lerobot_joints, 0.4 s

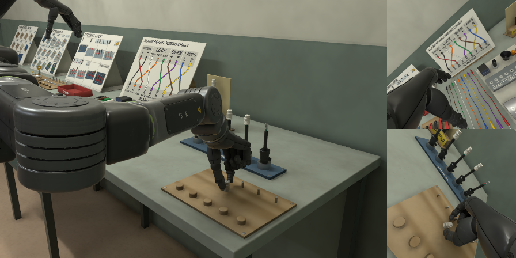R joints 91 98 -87 118 77 -48 5, 427 -449 831, 4 -13 -99, 96 28 0, 13, tips 15 27 124, 15 67 126, 7 44 74, -10 40 66, -21 39 59. L joints 114 71 -56 108 87 -104 35, 438 361 1104, 0 0 -100, -100 0 0, 96, tips 15 12 123, 21 -106 124, 4 -106 125, -13 -107 122, -28 -104 102. Torso joints 180. Base. Camera -113 -926 1197, 64 70 -32, 74 -68 0
{"right_j1.pos": 90.6, "right_j2.pos": 98.1, "right_j3.pos": -86.6, "right_j4.pos": 117.7, "right_j5.pos": 77.5, "right_j6.pos": -47.9, "right_j7.pos": 5.2, "right_grip.pos": 13, "right_thumb_x.pos": 15.2, "right_thumb_y.pos": 27.4, "right_thumb_z.pos": 124.0, "right_index_x.pos": 15.5, "right_index_y.pos": 66.8, "right_index_z.pos": 125.7, "right_middle_x.pos": 6.5, "right_middle_y.pos": 43.6, "right_middle_z.pos": 74.2, "right_ring_x.pos": -9.9, "right_ring_y.pos": 40.5, "right_ring_z.pos": 66.1, "right_little_x.pos": -21.2, "right_little_y.pos": 39.2, "right_little_z.pos": 59.4, "left_j1.pos": 114.0, "left_j2.pos": 71.0, "left_j3.pos": -56.4, "left_j4.pos": 108.3, "left_j5.pos": 86.8, "left_j6.pos": -103.7, "left_j7.pos": 34.8, "left_grip.pos": 100, "left_thumb_x.pos": 15.0, "left_thumb_y.pos": 12.0, "left_thumb_z.pos": 123.1, "left_index_x.pos": 21.1, "left_index_y.pos": -105.7, "left_index_z.pos": 124.2, "left_middle_x.pos": 4.0, "left_middle_y.pos": -106.2, "left_middle_z.pos": 125.3, "left_ring_x.pos": -12.6, "left_ring_y.pos": -106.9, "left_ring_z.pos": 121.5, "left_little_x.pos": -28.1, "left_little_y.pos": -104.4, "left_little_z.pos": 102.2, "t1.pos": 179.7, "forward.pos": 0.0, "left.pos": 0.0, "turn_left.pos": 0.0}

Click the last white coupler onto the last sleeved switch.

{"right_j1.pos": 90.6, "right_j2.pos": 98.1, "right_j3.pos": -86.6, "right_j4.pos": 117.7, "right_j5.pos": 77.5, "right_j6.pos": -47.9, "right_j7.pos": 5.2, "right_grip.pos": 5, "right_thumb_x.pos": 15.2, "right_thumb_y.pos": 31.4, "right_thumb_z.pos": 125.0, "right_index_x.pos": 15.5, "right_index_y.pos": 59.7, "right_index_z.pos": 125.8, "right_middle_x.pos": 6.4, "right_middle_y.pos": 43.2, "right_middle_z.pos": 73.5, "right_ring_x.pos": -9.9, "right_ring_y.pos": 40.5, "right_ring_z.pos": 66.2, "right_little_x.pos": -21.0, "right_little_y.pos": 39.2, "right_little_z.pos": 59.3, "left_j1.pos": 114.0, "left_j2.pos": 71.0, "left_j3.pos": -56.4, "left_j4.pos": 108.3, "left_j5.pos": 86.8, "left_j6.pos": -103.8, "left_j7.pos": 34.8, "left_grip.pos": 100, "left_thumb_x.pos": 15.0, "left_thumb_y.pos": 12.0, "left_thumb_z.pos": 123.1, "left_index_x.pos": 21.1, "left_index_y.pos": -105.7, "left_index_z.pos": 124.2, "left_middle_x.pos": 4.0, "left_middle_y.pos": -106.2, "left_middle_z.pos": 125.3, "left_ring_x.pos": -12.6, "left_ring_y.pos": -106.9, "left_ring_z.pos": 121.5, "left_little_x.pos": -28.1, "left_little_y.pos": -104.4, "left_little_z.pos": 102.2, "t1.pos": 179.7, "forward.pos": 0.0, "left.pos": 0.1, "turn_left.pos": 0.0}
